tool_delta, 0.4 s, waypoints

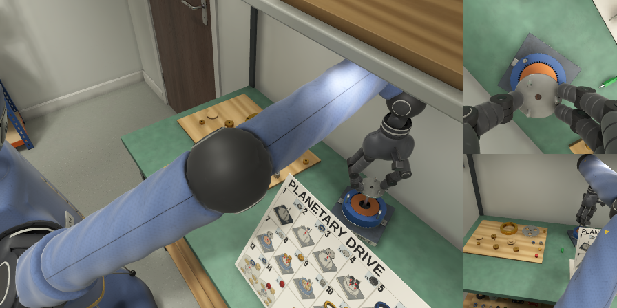R 353 695 581, 0 100 0, -99 0 12, 41, tips 0 -32 176, 15 32 178, -15 31 178. Base. Camera 844, -1 71 71, 100 2 0

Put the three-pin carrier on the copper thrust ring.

R501499508501500501485t500518494i500485496m500486496 B500500500
